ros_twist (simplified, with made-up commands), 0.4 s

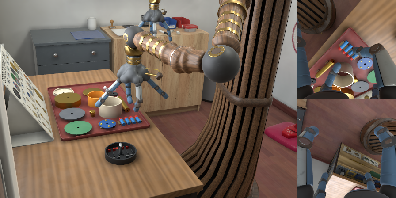R 297 -499 160, 0 0 -100, 0 100 0, 195, tips 0 -110 179, 109 0 179, 0 109 179, -109 0 179. L 452 275 85, 0 0 -100, -27 96 0, 57, tips 0 38 179, 146 0 157, 0 -38 179, -146 0 157. Base. Camera 520 1506 681, -10 -90 -42, -100 9 4

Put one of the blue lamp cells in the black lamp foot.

right_twist: {linear: {x: 0.000, y: 0.000, z: 0.000}, angular: {x: 0.00, y: 0.00, z: 0.00}}
right_gripper: {position: 0.195}
right_thumb: {thumb_x: 0.000, thumb_y: 0.000, thumb_z: 0.000}
right_index: {index_x: 0.000, index_y: 0.000, index_z: 0.000}
right_middle: {middle_x: 0.000, middle_y: 0.000, middle_z: 0.000}
right_ring: {ring_x: 0.000, ring_y: 0.000, ring_z: 0.000}
left_twist: {linear: {x: 0.003, y: 0.000, z: -0.063}, angular: {x: 0.00, y: 0.00, z: 0.00}}
left_gripper: {position: 0.057}
left_thumb: {thumb_x: 0.000, thumb_y: 0.000, thumb_z: 0.000}
left_index: {index_x: 0.000, index_y: 0.000, index_z: 0.000}
left_middle: {middle_x: 0.000, middle_y: 0.000, middle_z: 0.000}
left_ring: {ring_x: 0.000, ring_y: 0.000, ring_z: 0.000}
cmd_vel: {linear: {x: 0.000, y: 0.000}, angular: {z: 0.000}}
